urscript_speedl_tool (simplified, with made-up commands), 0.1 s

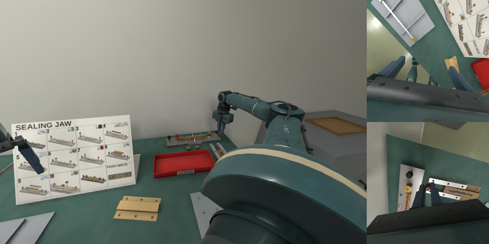R 225 391 633, 2 100 0, 63 -1 -78, 14. L -378 229 156, 0 100 0, 63 0 78, 110. Base. Head -51 28. Camera 1316, 0 47 88, 100 0 0

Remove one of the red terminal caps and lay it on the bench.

right: speedl(in_tool([0.056, 0.196, 0.110, -0.03, -0.01, 0.95]), a=5)
right: rq_move(238)
left: speedl(in_tool([0.000, 0.000, 0.000, 0.00, 0.00, 0.00]), a=5)
left: rq_move(0)
set_base([0.000, 0.000, 0.00])
set_head([0.00, 0.00])
